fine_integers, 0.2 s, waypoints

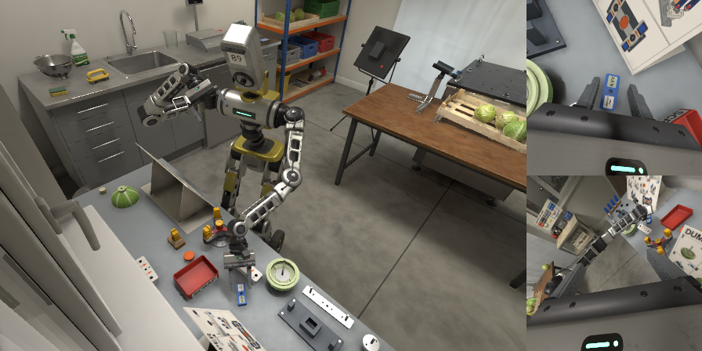R 284 -49 484, 38 78 -50, 67 -60 -43, 110. L 689 291 68, 55 36 -76, 55 -83 1, 50. Base. Camera 1145 547 1041, -70 -29 -65, -42 91 4
28434,-4881,48427,-21247,-6540,-8791,11000,68852,29074,6804,-26540,-8019,-9931,4964,0,0,0

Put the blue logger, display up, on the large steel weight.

28457,-4880,48422,-21247,-6540,-8789,11000,68753,29070,4704,-26534,-8014,-9922,4963,-2,-1,6
